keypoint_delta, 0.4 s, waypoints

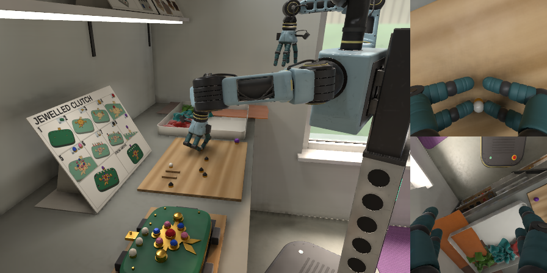R 363 149 1309, 0 100 0, -62 0 -78, 112, tips 19 -66 131, 19 66 131, -19 66 131, -19 -66 131. L -34 468 1053, -12 99 7, 50 0 86, 9, tips 19 12 109, 19 -13 109, -19 -14 109, -19 14 110. Base. Camera 476, 0 36 93, 100 0 0

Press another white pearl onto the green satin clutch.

R500500500 L500500500495499493504499508t500492500i500508500m500499499r500500499 B500500500
